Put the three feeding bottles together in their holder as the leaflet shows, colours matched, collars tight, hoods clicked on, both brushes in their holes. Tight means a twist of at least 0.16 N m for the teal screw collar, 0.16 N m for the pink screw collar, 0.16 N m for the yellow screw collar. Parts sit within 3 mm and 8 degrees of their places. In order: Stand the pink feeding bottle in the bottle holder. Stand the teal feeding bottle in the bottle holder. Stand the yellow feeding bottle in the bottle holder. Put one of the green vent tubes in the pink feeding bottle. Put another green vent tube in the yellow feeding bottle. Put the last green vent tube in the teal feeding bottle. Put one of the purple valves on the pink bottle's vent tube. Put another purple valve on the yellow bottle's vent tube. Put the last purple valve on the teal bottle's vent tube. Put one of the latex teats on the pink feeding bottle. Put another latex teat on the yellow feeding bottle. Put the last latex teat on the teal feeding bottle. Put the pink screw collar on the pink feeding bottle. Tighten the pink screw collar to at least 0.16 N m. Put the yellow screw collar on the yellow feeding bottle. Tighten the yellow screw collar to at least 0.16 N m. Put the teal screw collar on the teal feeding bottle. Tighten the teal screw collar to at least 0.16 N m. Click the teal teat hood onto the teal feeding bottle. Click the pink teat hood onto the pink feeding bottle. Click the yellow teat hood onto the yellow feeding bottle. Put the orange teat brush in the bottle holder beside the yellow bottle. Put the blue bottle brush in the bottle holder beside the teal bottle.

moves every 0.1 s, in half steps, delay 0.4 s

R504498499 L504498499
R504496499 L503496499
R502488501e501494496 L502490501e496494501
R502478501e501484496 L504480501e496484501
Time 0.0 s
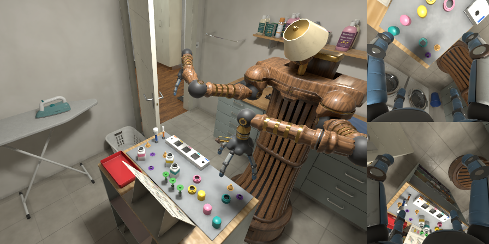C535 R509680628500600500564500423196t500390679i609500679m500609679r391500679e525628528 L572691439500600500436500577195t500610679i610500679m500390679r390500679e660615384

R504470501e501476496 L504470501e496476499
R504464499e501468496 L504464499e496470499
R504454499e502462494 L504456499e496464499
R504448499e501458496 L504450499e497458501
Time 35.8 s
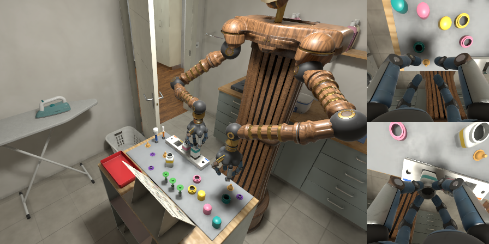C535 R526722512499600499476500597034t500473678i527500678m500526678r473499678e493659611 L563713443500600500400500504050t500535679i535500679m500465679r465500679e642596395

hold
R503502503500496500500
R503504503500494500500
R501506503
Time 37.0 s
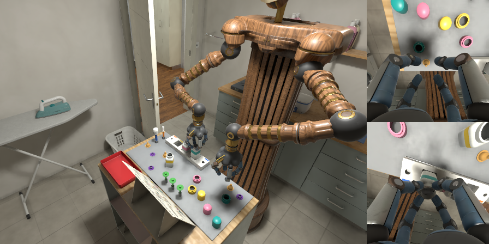C535 R526726512500600500473500596034t500473678i527500678m500526678r473499678e493659611 L563713443500600500400500504050t500535679i535500679m500465679r465500679e642595395

R501508503
R501508503
R502508501
R502508501
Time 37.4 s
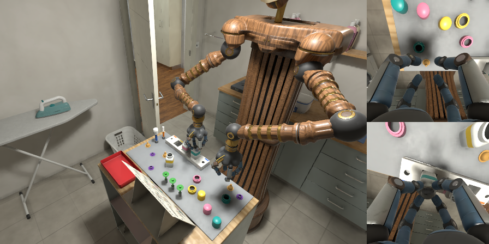C535 R526729512500600500473500596034t500472678i527500678m500526678r473499678e494660611 L563713443500600500400500504050t500535679i535500679m500465679r465500679e642595395

R501508503
R501510503
R502508501
R501498503
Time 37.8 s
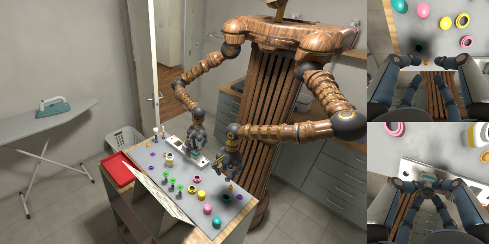C535 R526731512500600500473500596034t500472678i527500678m500526678r473499678e495661612 L563713443500600500400500504050t500535679i535500679m500465679r465500679e642595395

hold
R502500501
hold
hold
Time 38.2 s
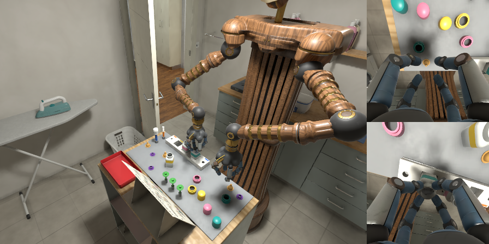C535 R526732512500600500473500596034t500472678i527500678m500526678r473500678e495661612 L563713443500600500400500504050t500535679i535500679m500465679r465500679e642595395

hold
Rt500508496i489498495m499489495r511501495
Rt500502499i497499499m500497499r503500499
Rt500499500i501500500m500501500r499500500
Rt500499500i501500500m500501500r499500500
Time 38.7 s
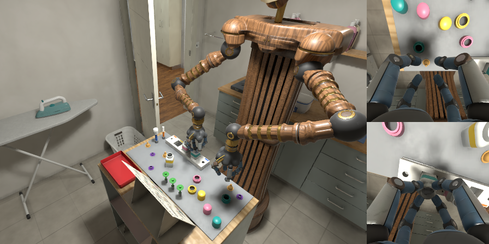C535 R526732512500600500473500596034t500472678i527500678m501526678r473500678e495661612 L563713443500600500400500505050t500535679i535500679m500465679r465500679e642595395

Rt500498500i502500500m500502500r498500500
Rt500498500i502500500m500502500r498500500
Rt500494500i507500500m500507500r492500500
Rt500491500i510500500m499511500r490501500
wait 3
Rr499500500
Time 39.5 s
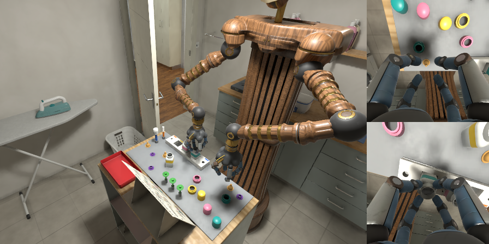C535 R526732512500600500473500596043t500468679i531500679m501530679r469499679e495661612 L563713443500600500400500504050t500535679i535500679m500465679r465500679e642595395

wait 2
R502492501
R500470500
R490452498
R463450491e481480493
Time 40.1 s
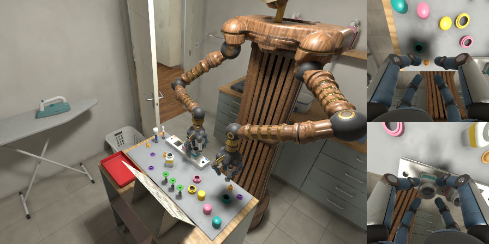C535 R526732512500600500473500596060t500461679i539500679m500540679r461500679e495661612 L563713443500600500400500505050t500535679i535500679m500465679r465500679e642595395

R436460483e479476492
R421476478500500500500e478474490
R415492476e479476486
R413504475e482480485
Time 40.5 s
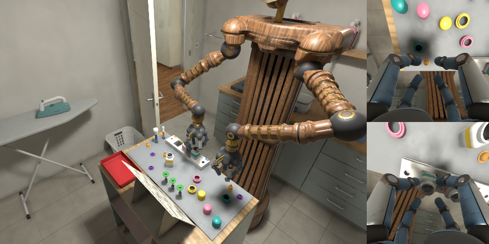C535 R525726512500600500473500596060t500461679i539500679m500540679r461500679e493659611 L563713443500600500400500505050t500535679i535500679m500465679r465500679e642595395

R415510476e485482482
R418516474e486484480
R422518476e489488477
R435518481
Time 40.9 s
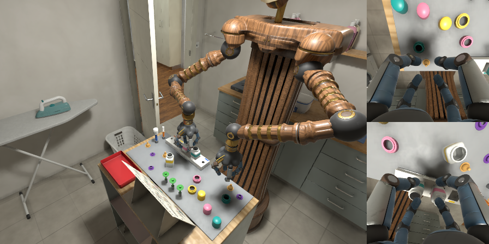C535 R508720507500600500473500596060t500461679i539500679m500540679r460500679e489653609 L563713443500600500400500505050t500535679i535500679m500465679r465500679e642596395

R452514487
R476506496
R494500500
hold
